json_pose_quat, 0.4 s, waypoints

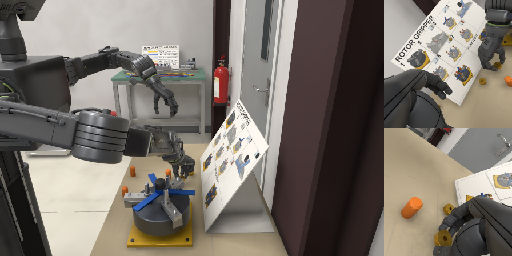R 508 35 32, 1 0 -100, 51 86 0, 19, tips 13 21 104, 21 53 106, 5 53 105, -8 35 48, -18 35 43. L 444 220 212, 0 0 -100, -90 43 0, 55, tips 13 -5 104, 20 -73 106, 6 -73 105, -8 -34 56, -18 -33 50. Base. Camera 535 -759 542, 1 93 -38, 100 -2 -1
{"right": {"position": [0.508, 0.035, 0.032], "rotation": [0.004, 0.264, 0.965, 0.001], "gripper": 0.019, "thumb": [0.013, 0.021, 0.104], "index": [0.021, 0.053, 0.106], "middle": [0.005, 0.053, 0.105], "ring": [-0.008, 0.035, 0.048], "little": [-0.018, 0.035, 0.043]}, "left": {"position": [0.444, 0.220, 0.212], "rotation": [0.000, -0.536, 0.845, -0.002], "gripper": 0.055, "thumb": [0.013, -0.005, 0.104], "index": [0.020, -0.073, 0.106], "middle": [0.006, -0.073, 0.105], "ring": [-0.008, -0.034, 0.056], "little": [-0.018, -0.033, 0.050]}, "base": [0.000, 0.000, 0.000]}

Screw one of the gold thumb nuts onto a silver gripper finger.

{"right": {"position": [0.490, -0.021, 0.112], "gripper": 0.004, "thumb": [0.015, 0.039, 0.100], "index": [0.018, 0.042, 0.102], "middle": [0.005, 0.045, 0.102], "ring": [-0.008, 0.036, 0.047], "little": [-0.018, 0.034, 0.043]}, "left": {"position": [0.444, 0.220, 0.213], "rotation": [0.001, -0.536, 0.844, -0.001], "index": [0.020, -0.074, 0.106], "middle": [0.005, -0.073, 0.105]}}
